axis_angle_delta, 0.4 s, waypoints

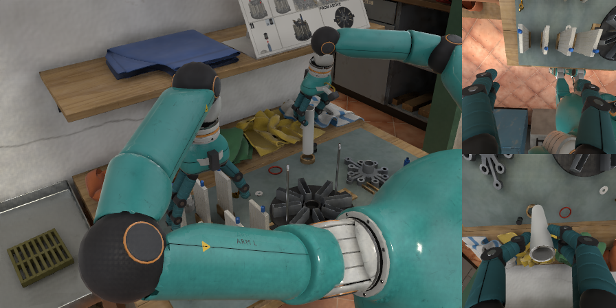R 582 -147 181, 21 0 -98, 0 100 0, 23, tips 0 -20 145, 12 21 147, -12 20 146. L 301 320 263, 0 0 -100, 0 -100 0, 126, tips 0 75 145, 12 -74 147, -12 -74 147. Base. Camera -257 574 753, 74 -41 -53, -51 -86 -6

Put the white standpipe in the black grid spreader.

right position: -12.5 9.3 1.8; rotation: 0.19 0.98 -0.06 0.1; gripper: 0.8; thumb: 0.0 1.5 -0.5; index: 0.0 -1.3 -0.4; middle: 0.0 -1.2 -0.4
left position: 0.0 0.0 0.0
